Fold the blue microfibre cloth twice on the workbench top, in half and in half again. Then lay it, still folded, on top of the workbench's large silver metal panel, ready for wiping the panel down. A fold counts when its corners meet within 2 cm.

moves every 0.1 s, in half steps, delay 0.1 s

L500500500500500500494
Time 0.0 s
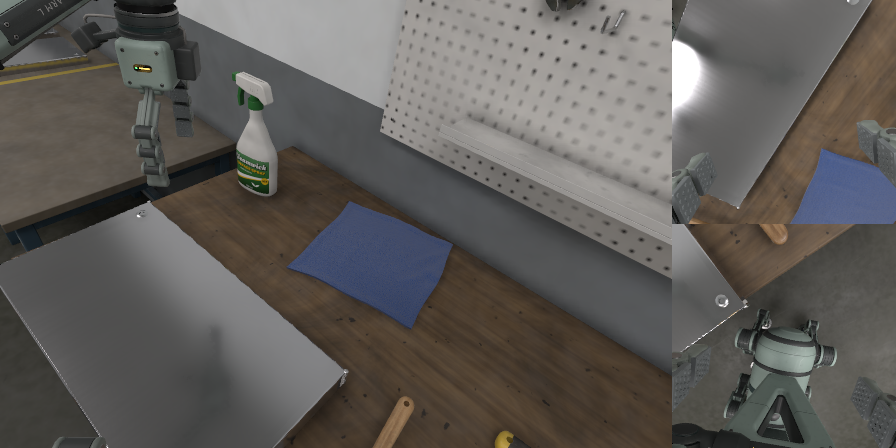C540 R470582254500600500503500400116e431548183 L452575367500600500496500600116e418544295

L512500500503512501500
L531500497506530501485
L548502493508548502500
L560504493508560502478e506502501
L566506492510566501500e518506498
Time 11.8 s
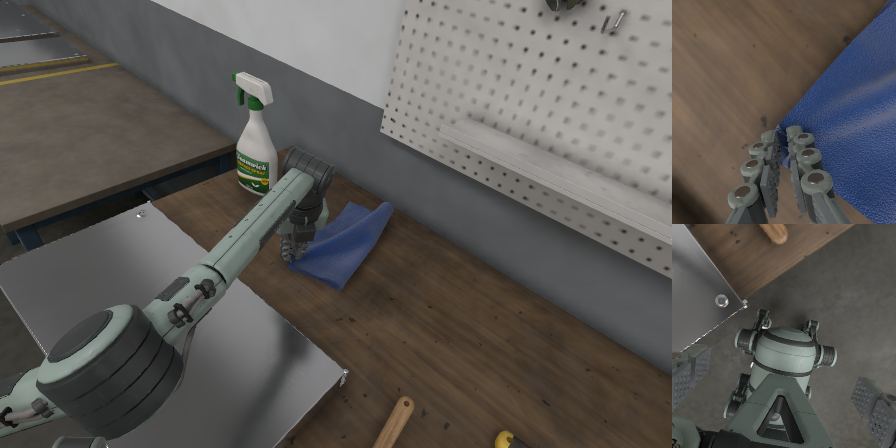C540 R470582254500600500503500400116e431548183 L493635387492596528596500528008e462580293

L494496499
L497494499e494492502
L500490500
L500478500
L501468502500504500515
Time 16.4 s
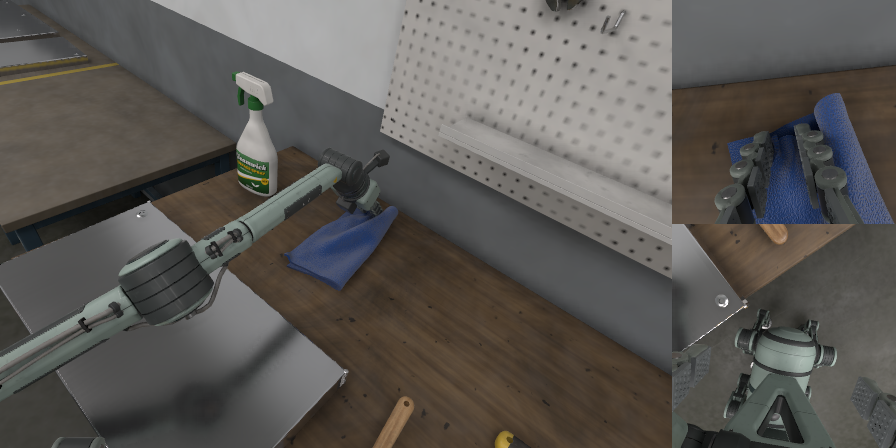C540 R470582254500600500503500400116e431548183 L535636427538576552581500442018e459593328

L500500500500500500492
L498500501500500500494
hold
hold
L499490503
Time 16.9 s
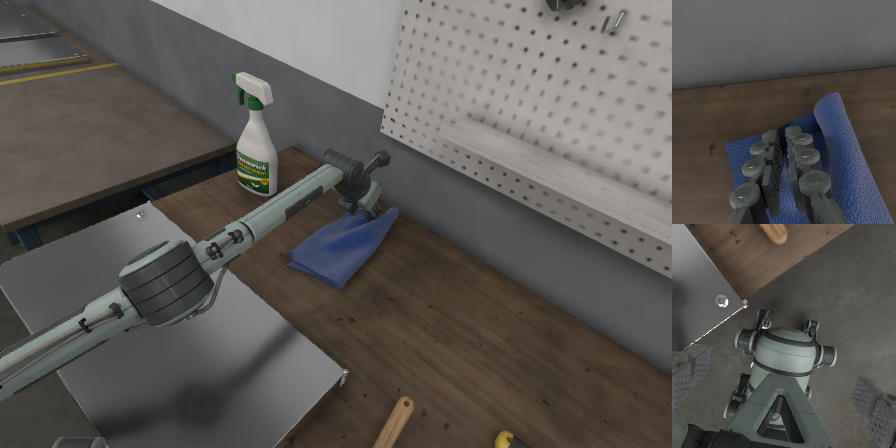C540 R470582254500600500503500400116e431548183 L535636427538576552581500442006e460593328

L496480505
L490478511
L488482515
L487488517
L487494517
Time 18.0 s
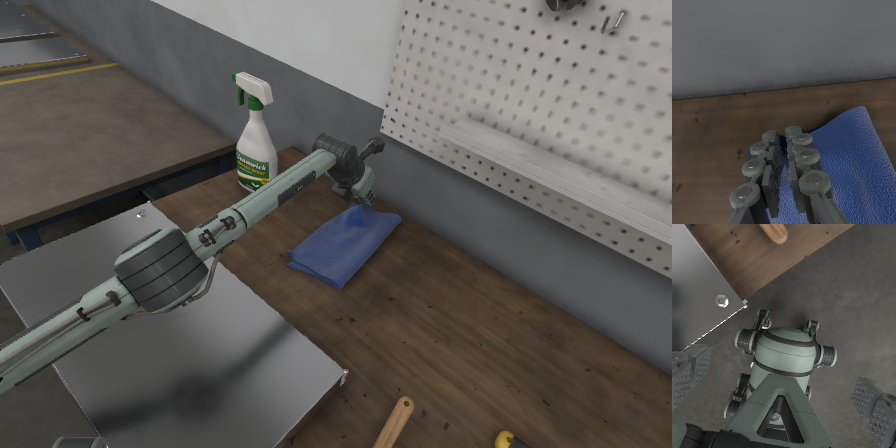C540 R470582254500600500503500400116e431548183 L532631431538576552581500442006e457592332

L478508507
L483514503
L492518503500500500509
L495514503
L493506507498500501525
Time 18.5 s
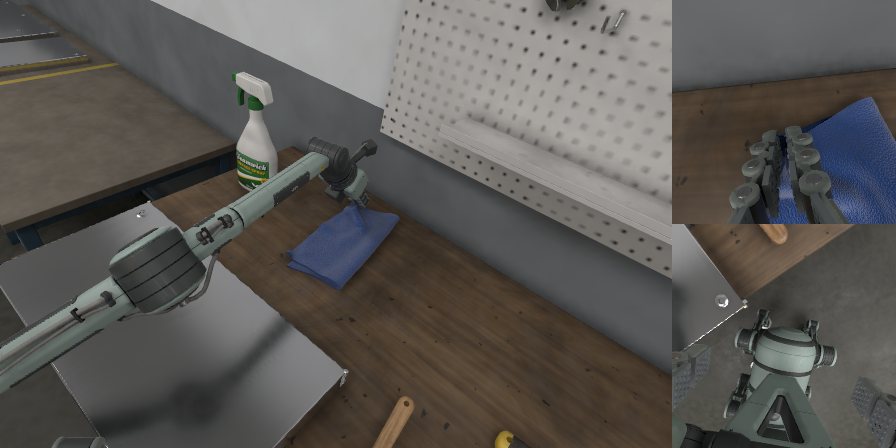C540 R471582253500600500503500400116e431548183 L529634432538576552581500442006e457590330

L486500509
L485500510500500500521
L488498507
L492496505
L495494503
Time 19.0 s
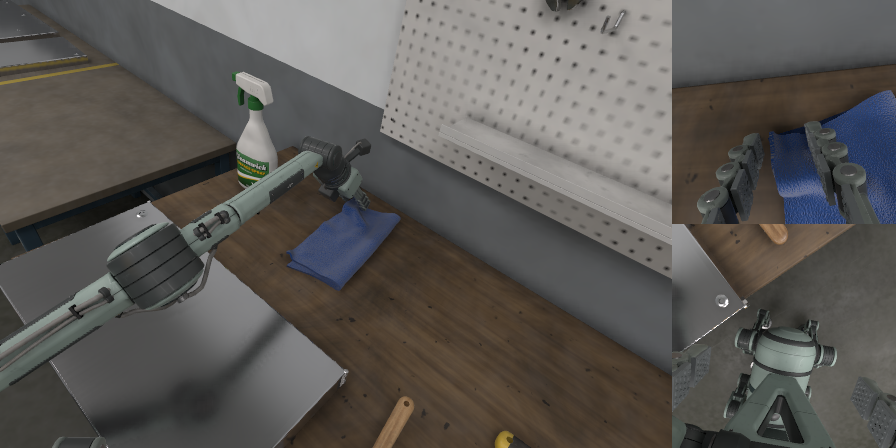C540 R470582254500600500503500400116e431548183 L526635434538577552581499442040e456590331

L498490501
L501478502
L501468497501502502500
L494472483500514507500
L489478467497526514500
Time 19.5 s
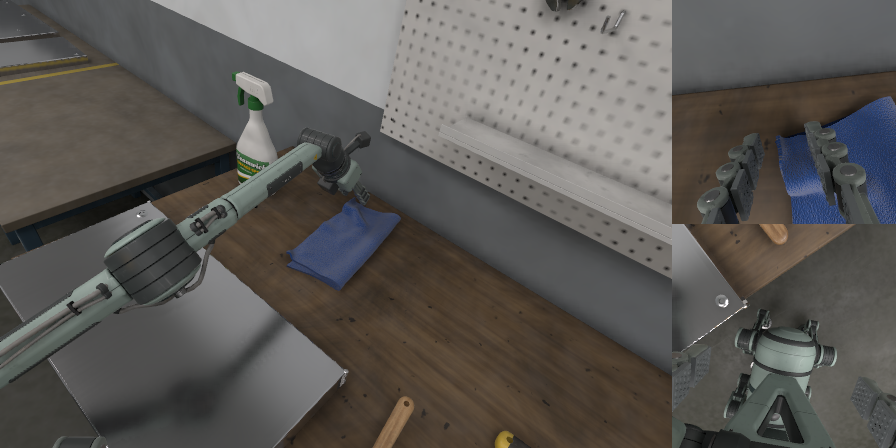C540 R471582254500600500503500400116e431548183 L525630435538577552581500441040e455589332

L486488459496530517500
L484494460496530517500
L484500460496530517500
L484502460495532518500
L486502459495532518500e483478499
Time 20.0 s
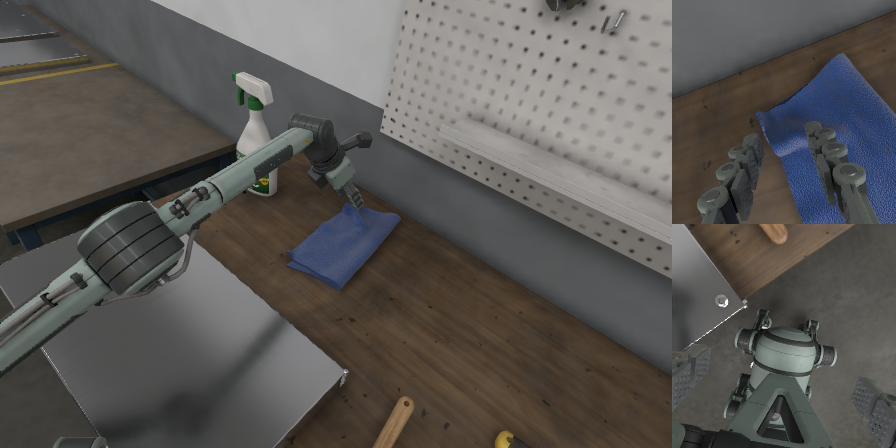C540 R471582254500600500503500400116e431548183 L521627425539583540562509422040e452580329

L484500460496530517500
L484500460496530517500
L484500460495532518500
L484502460495532518500
L483502461496530517500
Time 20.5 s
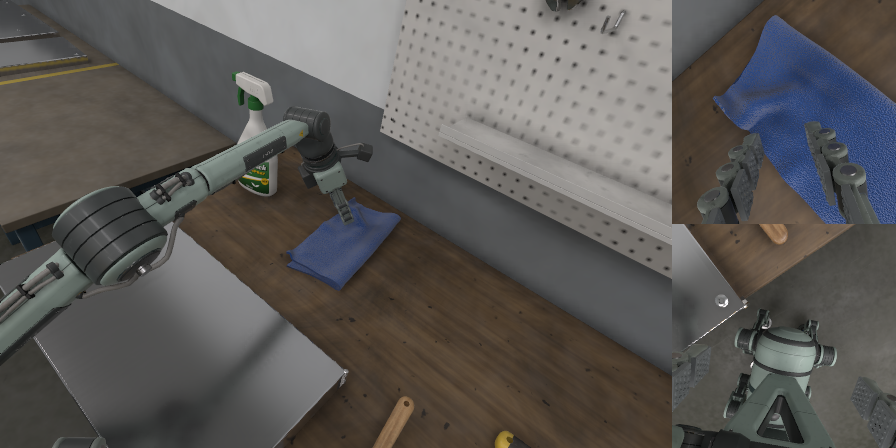C540 R471582254500600500503500400116e431548183 L517627413534590525534513407040e448575327

L484502460496530517500
L484502460496530517500
L484502460496532517500
L484502460495532518500
L484504460495530518500
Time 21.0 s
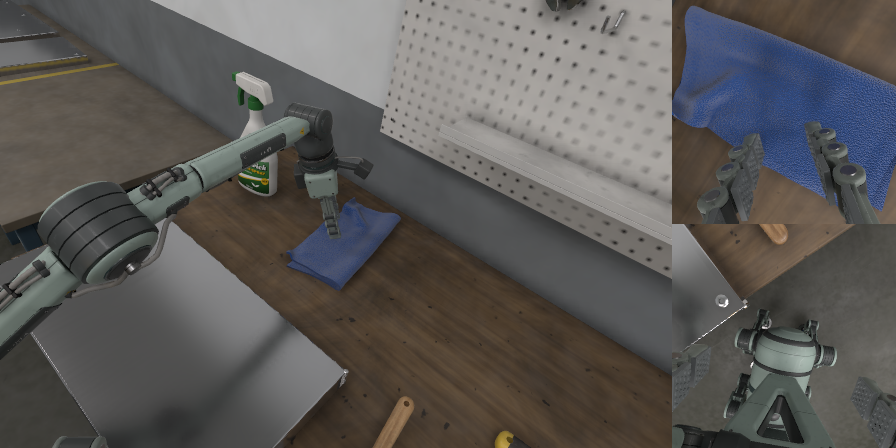C540 R471582254500600500503500400116e431548183 L512628402526596514502514401040e447572325

L485506462496530517500
L484504460496530517500
L483502461495530518500
L483504461495532518500
L483506461496532517500
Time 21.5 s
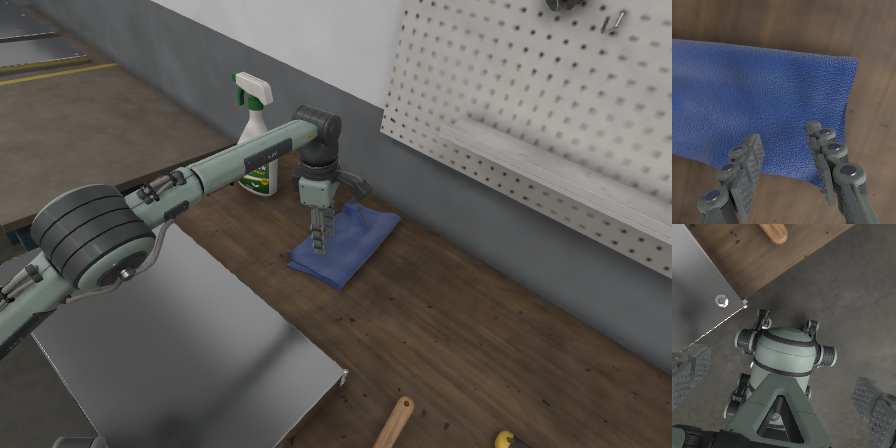C540 R470582254500600500503500400116e431548183 L508629392512599504472508404040e448571322

L485504462495528515500e512502478
L489502467497524514500e513506480
L493504481498516508500e508504490
L496502493498506504500
hold
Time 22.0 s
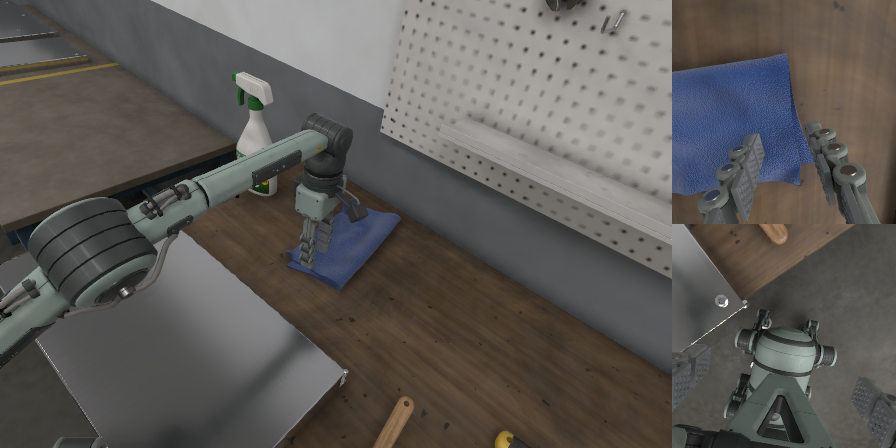C540 R471582254500600500503500400116e431548183 L504630383501600500449501414040e450571317

hold
L494504509
L485506517
L481512522
L483518518
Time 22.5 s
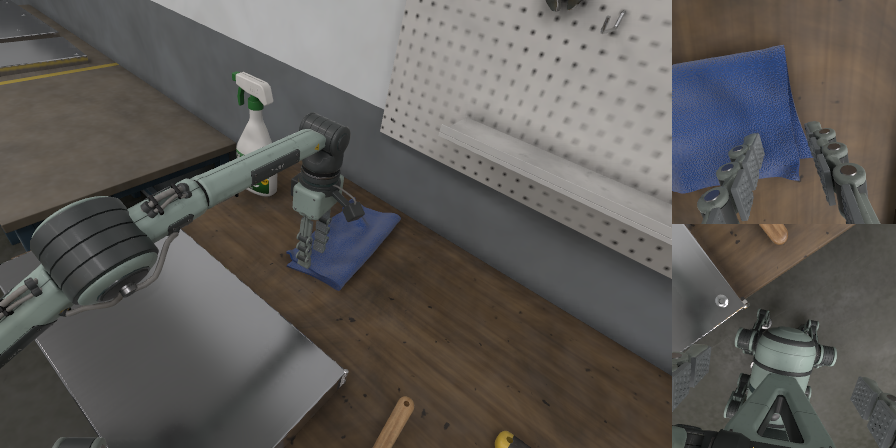C540 R471582254500600500503500400116e431548183 L502630385500600500449499414040e450571318

L489522512500502500500
L496524505
L500520500
L500516500500500500492
L502508503
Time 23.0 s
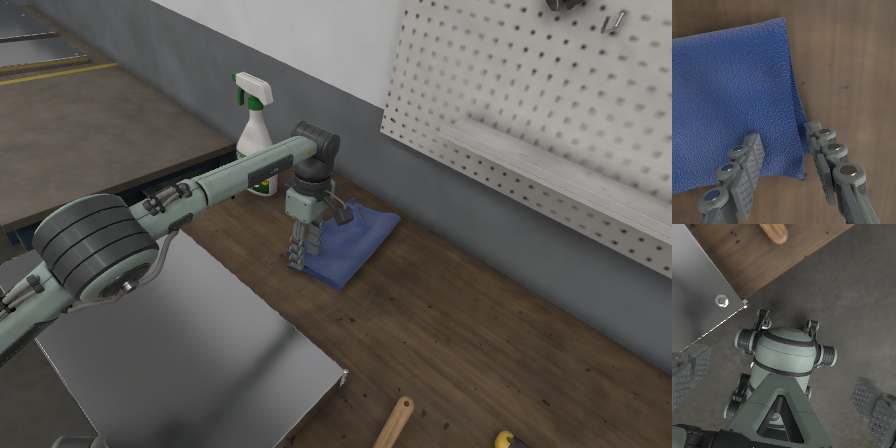C540 R471582254500600500503500400116e431548183 L500636387500600499448499415040e450572319

L504504507500500500482
L506502510
L506502510500500500473
L505502508
L505502508500500500490
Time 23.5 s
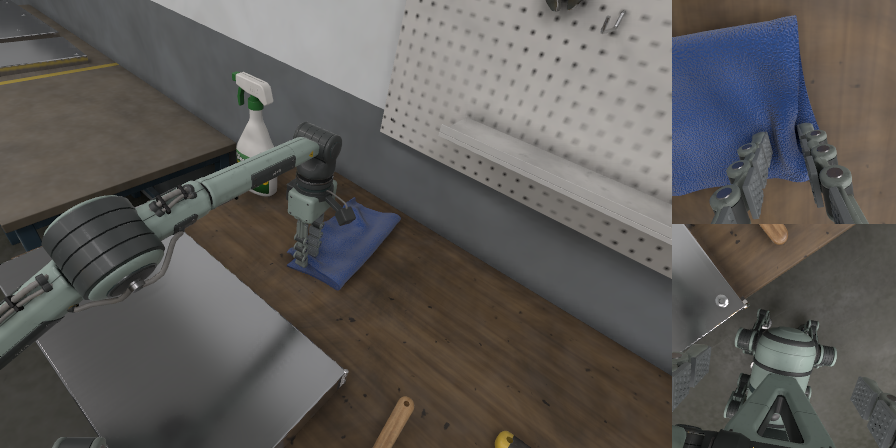C540 R470582254500600500503500400116e431548183 L501637389500600500448500415021e450573321

L505502508500500500494
L505502508
L503500505
L502500503500500500497
L501500502
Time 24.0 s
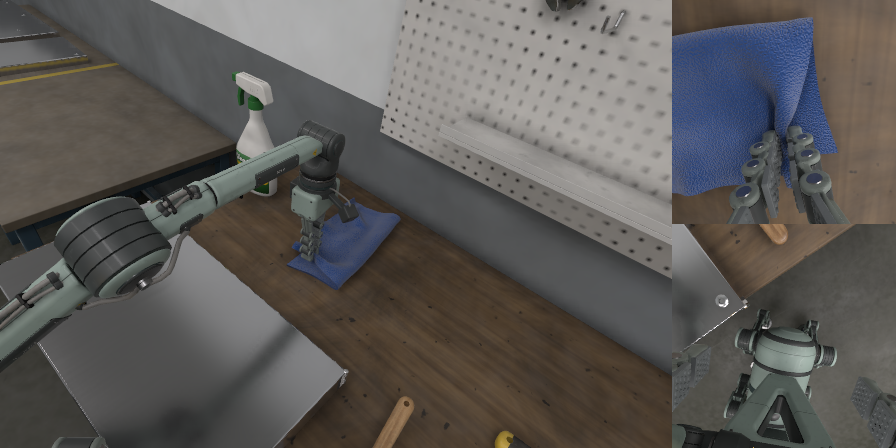C540 R470582254500600500503500400116e431548183 L502637391500600500448500415007e451576324

L500500500
hold
hold
L500500500500500500507
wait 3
L500490500
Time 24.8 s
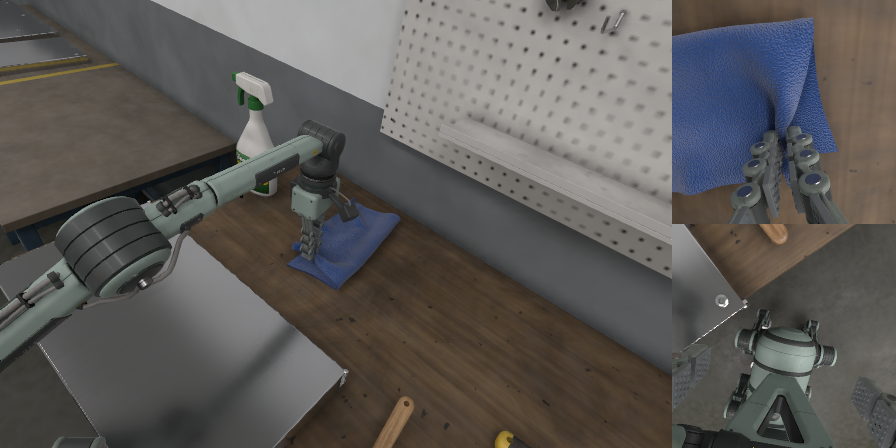C540 R470582254500600500503500400116e431548183 L502637391500600500448500415006e451576324

L501480497500500500505
L501478494
L501480490
L500494486
L501508483
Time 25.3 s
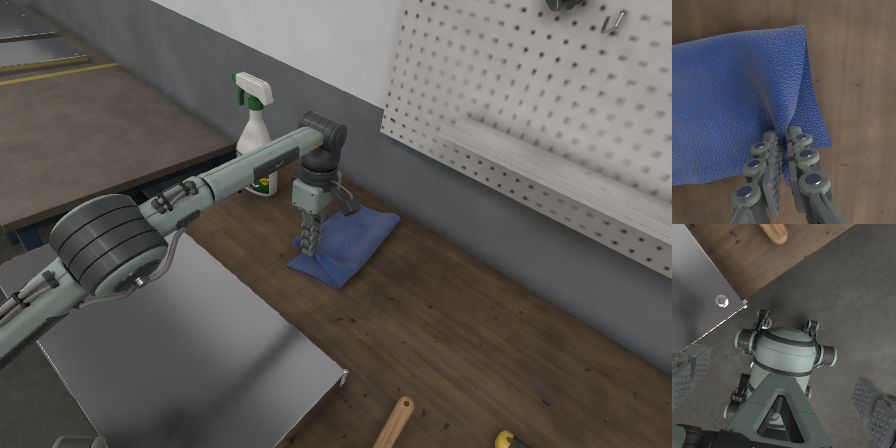C540 R471582254500600500503500400116e431548183 L502632390500600500448500415006e450574323

L500516488
L500518496500500500512
L498512494
L495504489500500500527
L491500486
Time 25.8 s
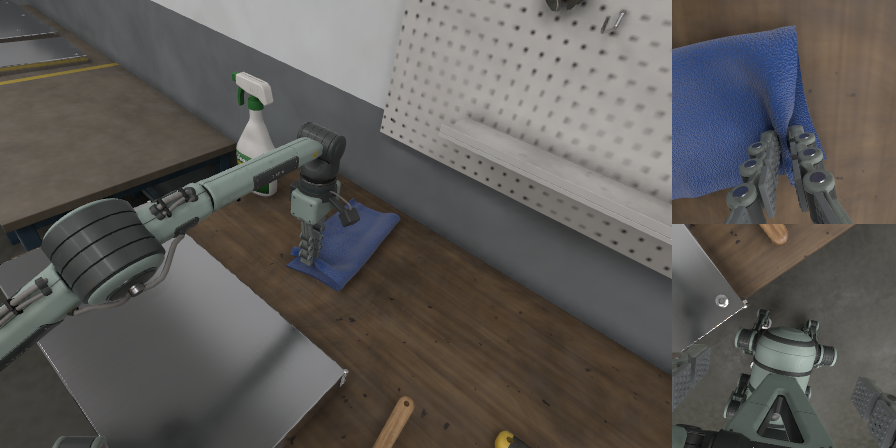C540 R471582254500600500503500400116e431548183 L502636387500600500448500415014e451573320

L491498486500500500521
L494498490
L495496492
L498494497
L499490498
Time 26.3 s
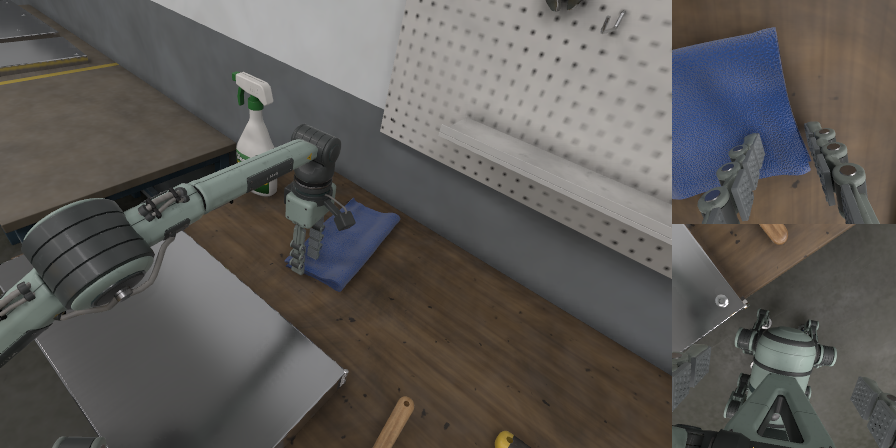C540 R470582254500600500503500400116e431548183 L500635384500600500448500415040e450570316

L500480500
L502468499500500500503
L506470498
L511480498
L515498498
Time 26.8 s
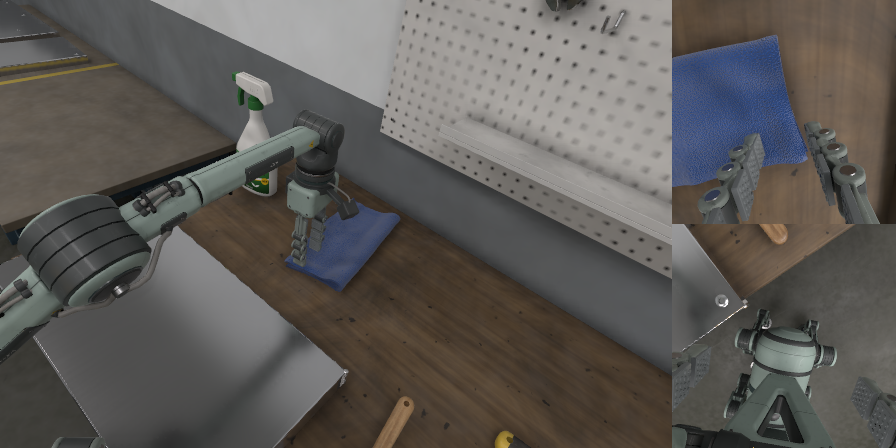C540 R470582253500600500503500400116e431548183 L501629384500600500448500415040e449570316

L517510497
L511510498
hold
hold
hold
L500510493
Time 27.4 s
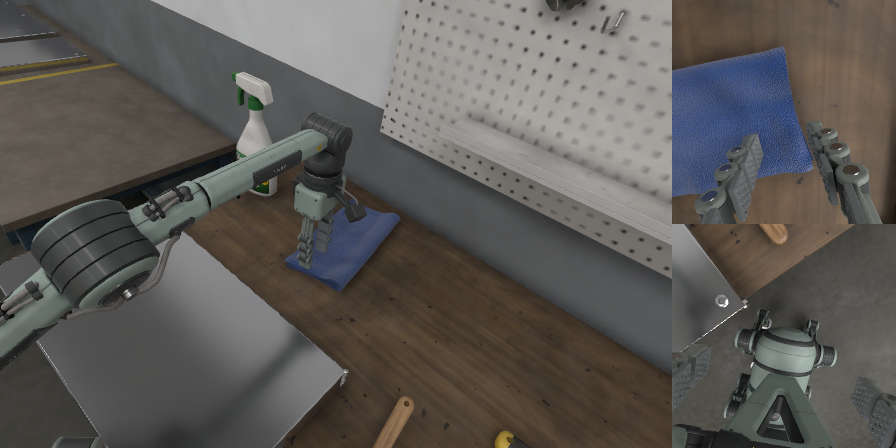C540 R470582254500600500503500400116e431548183 L504630383500600500448500415043e451571317

L501522487
L502526489
L501526494e500498496
L500522500
L499516503500500500490
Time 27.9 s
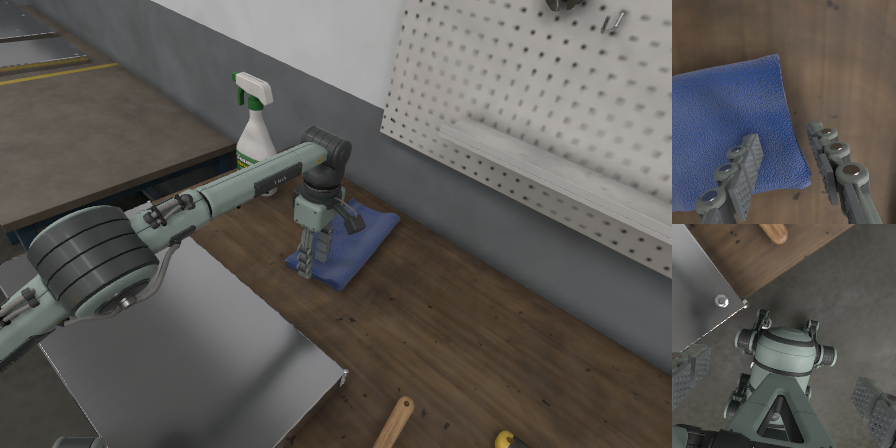C540 R471582254500600500503500400116e431548183 L504634381500600500448500415043e451571315

L502508503
L504504507500500500480
L505502508
L505502508500500500472
L505502508
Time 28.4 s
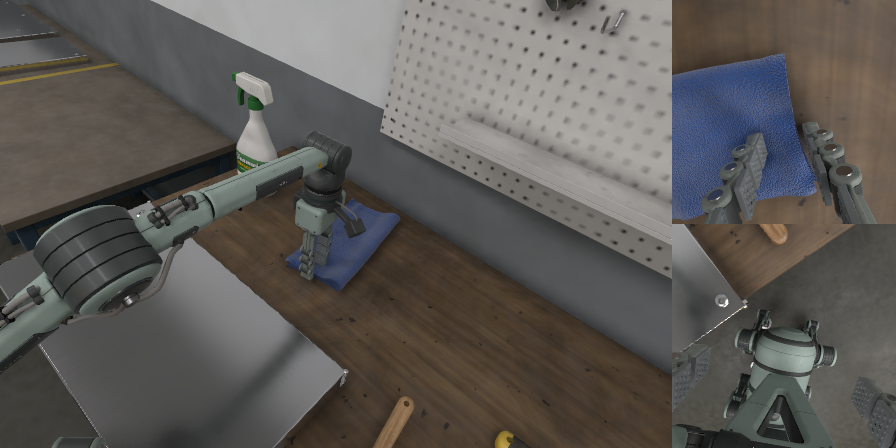C540 R470582254500600500503500400116e431548183 L505637382500600500448500415031e452572316

L506502510500500500491
L506502510500500500494
L505502508
L503500505
L501498502
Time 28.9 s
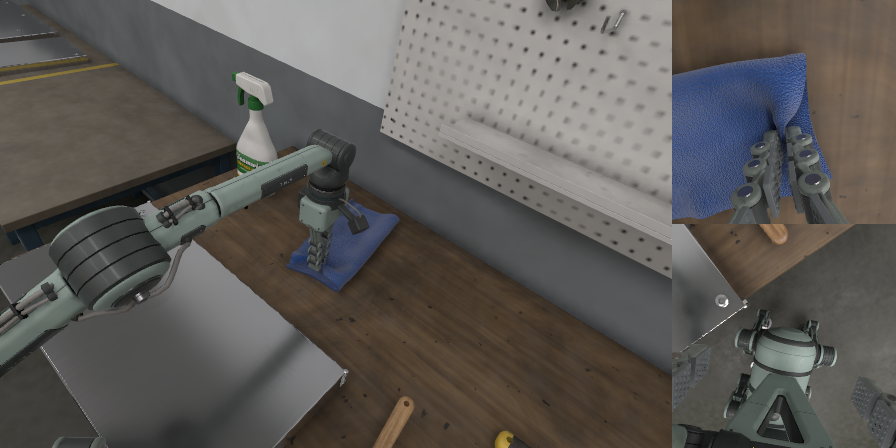C540 R470582254500600500503500400116e431548183 L506637385500600500448500415005e452575319

L500498500500500500497
L498496501
L499488503
L498482504500500500508
L496488509
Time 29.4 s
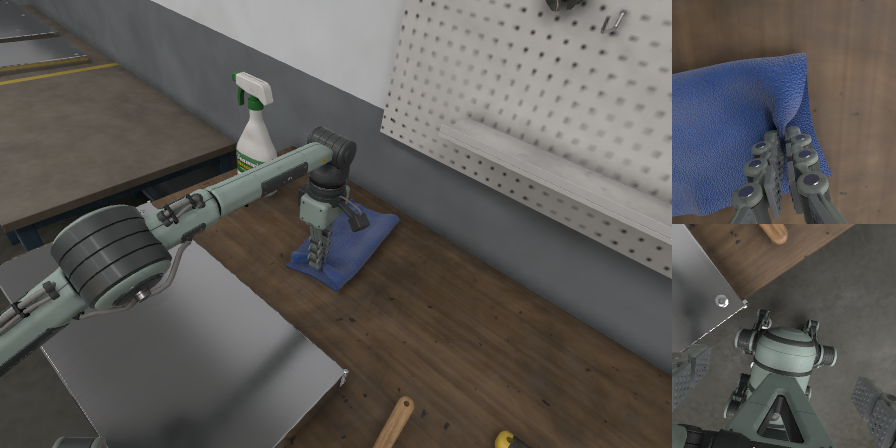C540 R471582254500600500503500400116e431548183 L506636385500600500448500415004e452575320

L494500513
L495512510
L498518504500500500513
L497512495
L494504490500500500520
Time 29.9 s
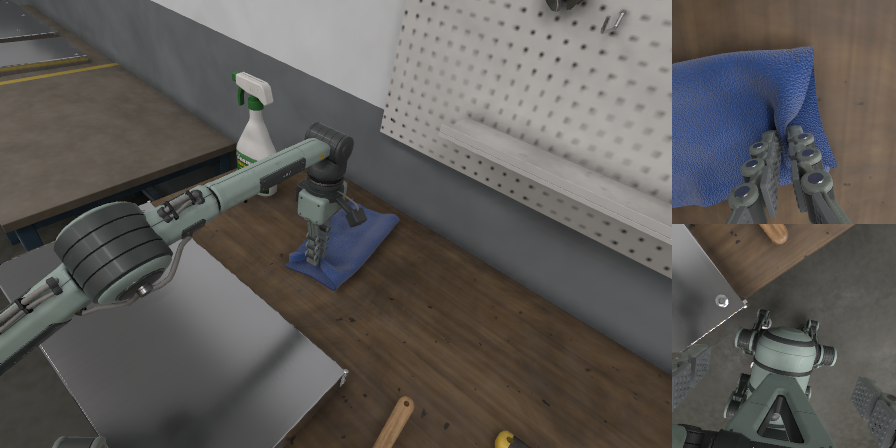C540 R470582254500600500503500400116e431548183 L505636387500600500448500415008e452576321

L491500486
L491500486500500500519
L494500487
L495502489
hold
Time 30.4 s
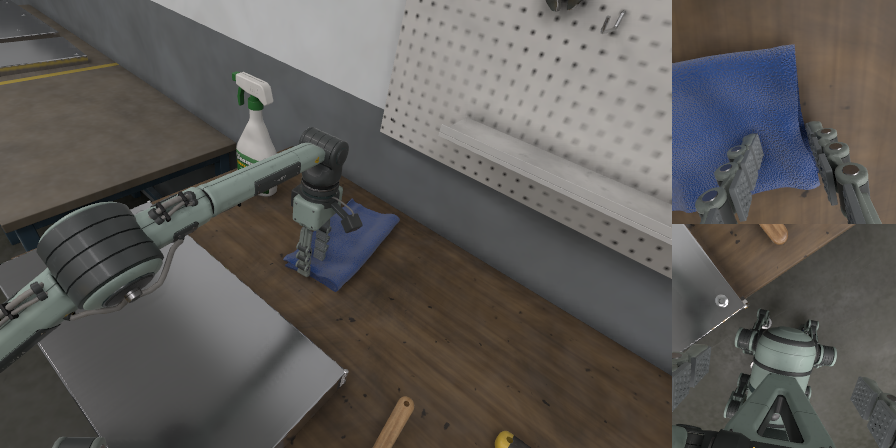C540 R470582254500600500503500400116e431548183 L503636384500600500448500415043e451572317

L499500498
hold
hold
L498502497500500500505
L498504497
L498506497
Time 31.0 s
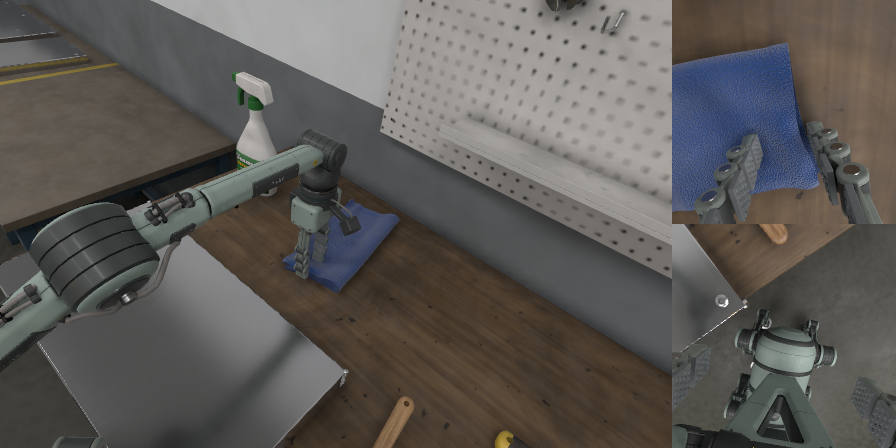C540 R470582254500600500503500400116e431548183 L503637383500600500448500415043e451571316

L499510498
L500510500
L501512502498500501491
L503512505
L504510507498500501482
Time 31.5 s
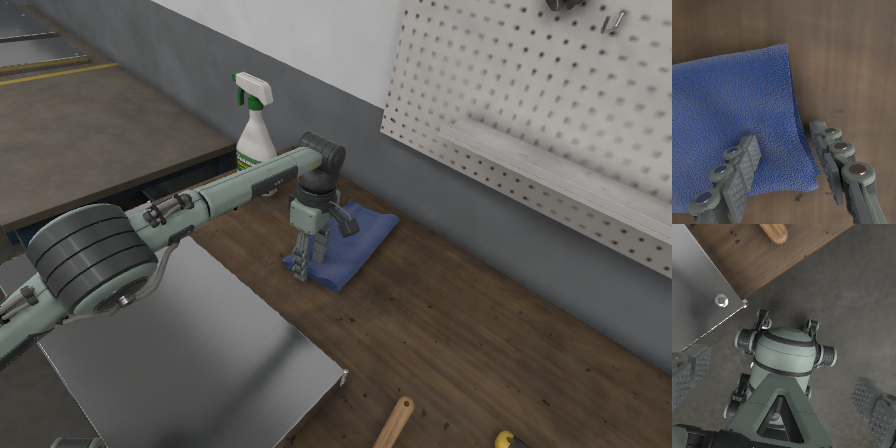C540 R470582253500600500503500400116e431548183 L503637383500600500448501415048e451571315

L505510508
L504512507498500501490
L504512507498500501490
L505512508498500501490
L505512508497500502490
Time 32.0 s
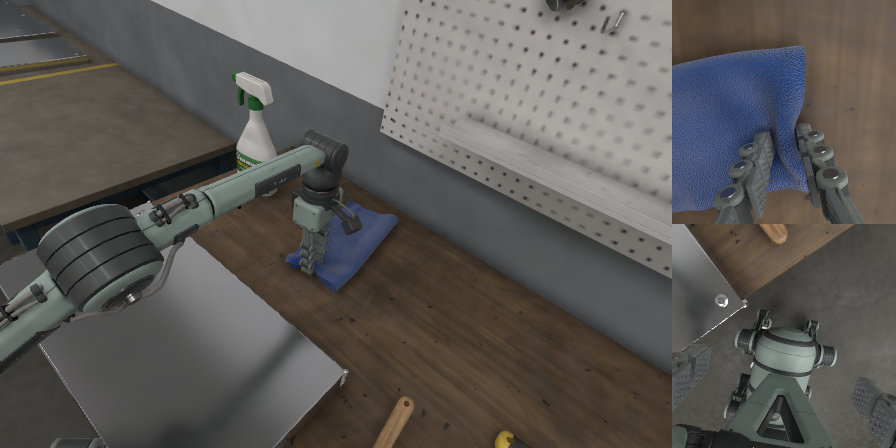C540 R470582253500600500503500400116e431548183 L504637385501600501448501415019e452573317

L504510510497500502491
L505510508498500501493
L505510508
L503510508498498501496
L502508506
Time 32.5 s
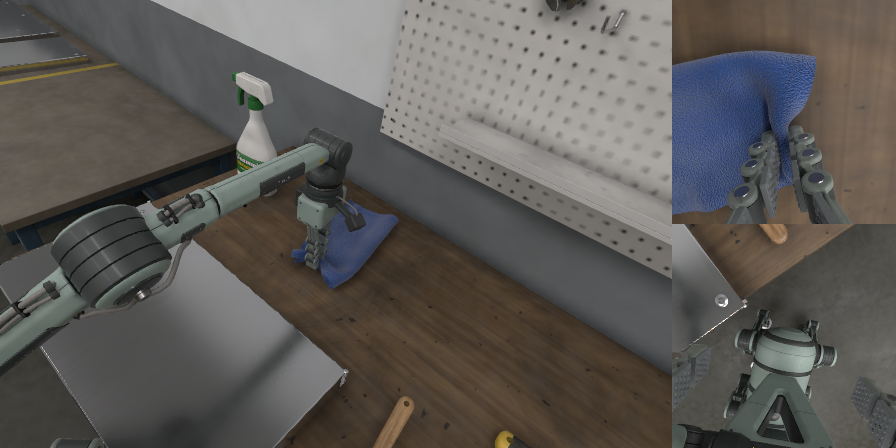C540 R470582253500600500503500400116e431548183 L505637387500600500448500415008e452575320

L500508504500500500500
hold
hold
hold
L503490501506504498500
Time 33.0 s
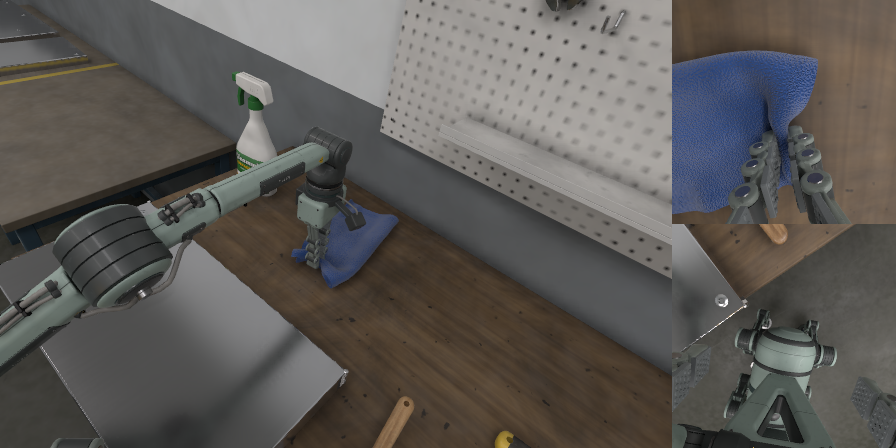C540 R470582253500600500503500400116e431548183 L505637387500600500448500415008e452575321

L506472501511510495500
L510458505516512492500
L515450509517512489500
L521448518520512490500
L526448526521512489504
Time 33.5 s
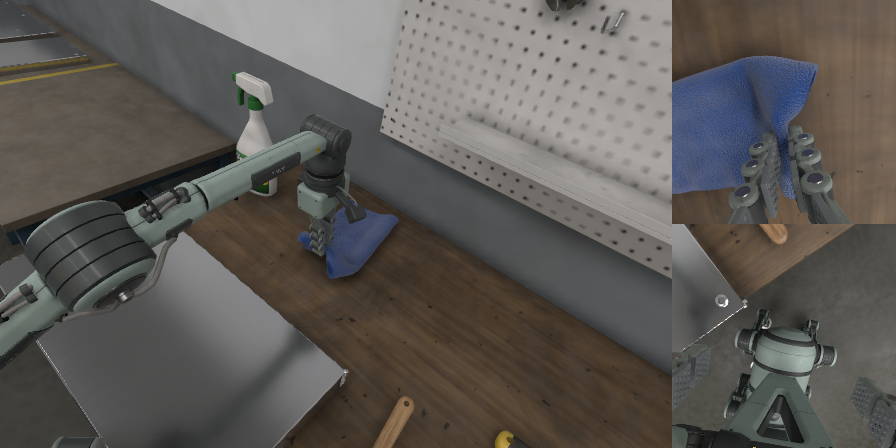C540 R470582254500600500503500400116e431548183 L508628389508599512441514421008e450571316

L530452536522512491500
L533458545521508489500
L535470551520504490500
L534482554519502488500
L531496553518498487500
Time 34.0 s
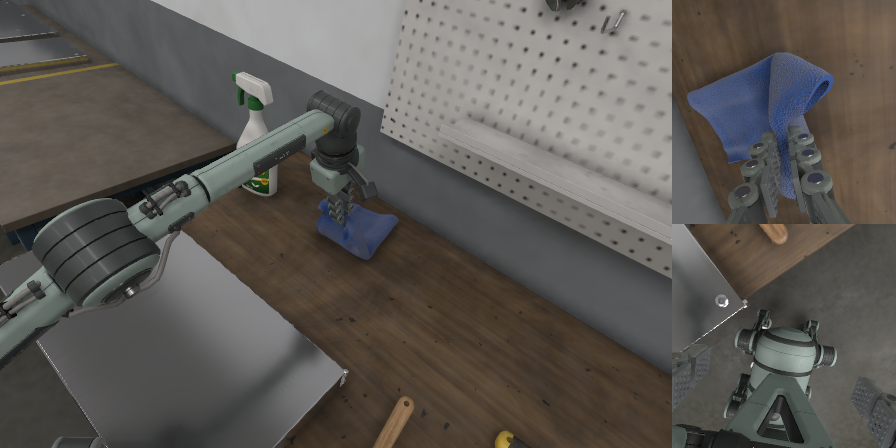C540 R470582254500600500503500400116e431548183 L517617400517594529437534430008e450572318

L528508551516494488500
L523520547511490488500
L517530539509490487500
L510536531509490487500e503500493
L504538521507488489500
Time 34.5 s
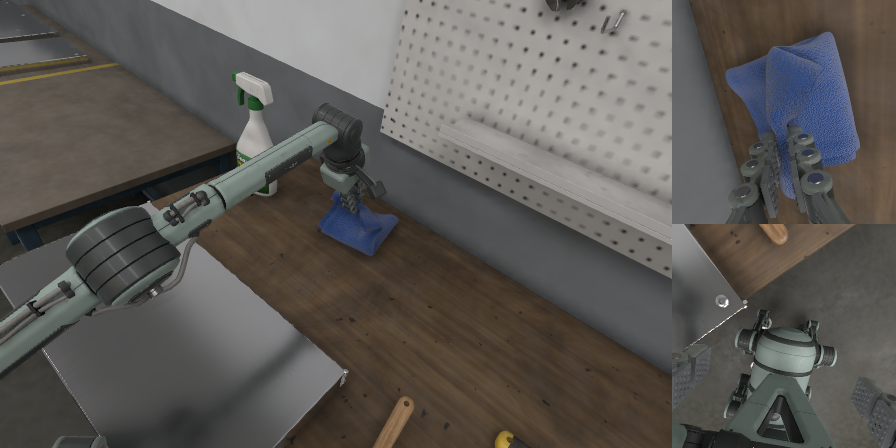C540 R471582254500600500503500400116e431548183 L523621413525588541447548430008e453578323

L500538512505488490500
L497538507504490491500
L499528503503494493500
L499518503501498497514
L503506505
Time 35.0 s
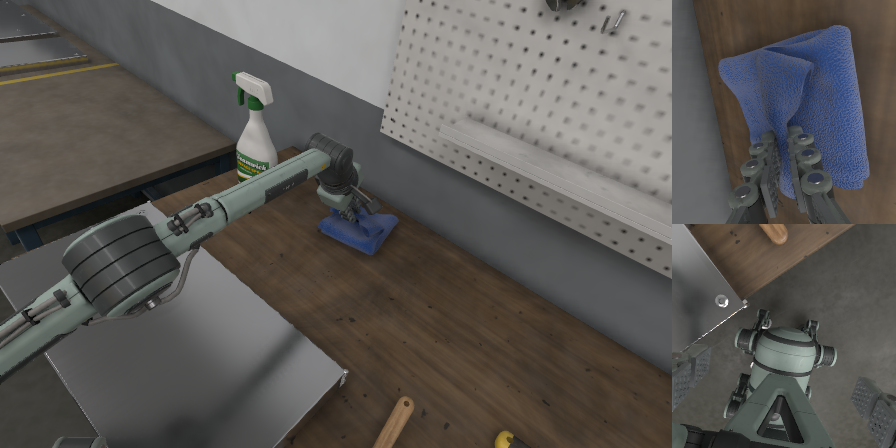C540 R470582254500600500503500400116e431548183 L523630415528584547456554428008e454577319

L506496510500500500532
L509490514
L510488515500500500532
L507490512
L504492510
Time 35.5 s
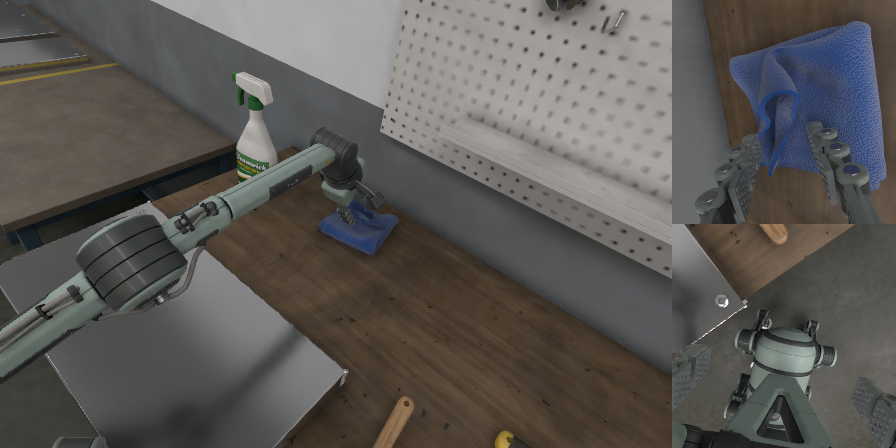C540 R470582254500600500503500400116e431548183 L525629419528584546456554428049e455580323

L503490505
L501488502
L500478500
L500466500499498498500
L497462502497490495500
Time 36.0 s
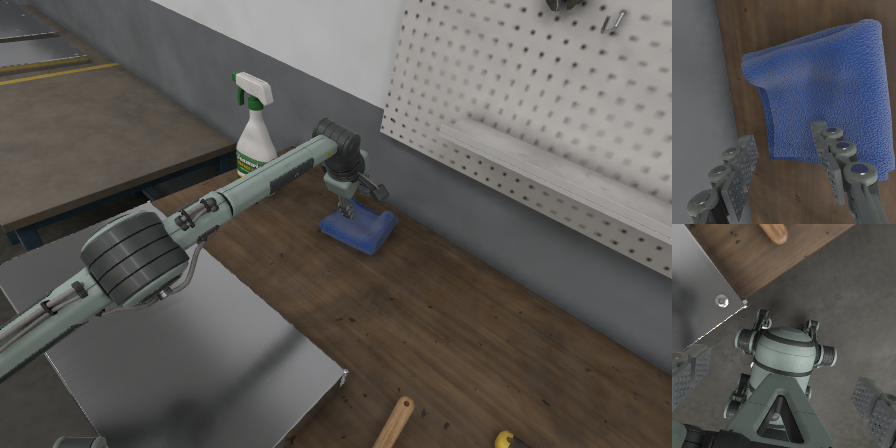C540 R471582254500600500503500400116e431548183 L526624419528584546456554428050e454581326

L495462503494482490500
L495472503489476486500
L493484504488472484500
L493496504488470484500
L496500500488470484500
